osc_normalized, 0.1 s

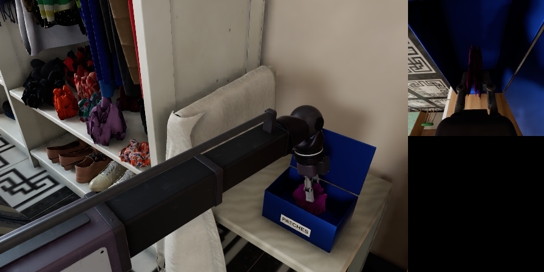R 750 444 527, 18 -18 -97, 71 70 1, 19. Camera 436 -171 1118, 6 83 -55, 100 -8 -1

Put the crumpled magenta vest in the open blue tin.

[0.000, 0.000, 0.010, 0.000, 0.000, 0.000, 0.71]
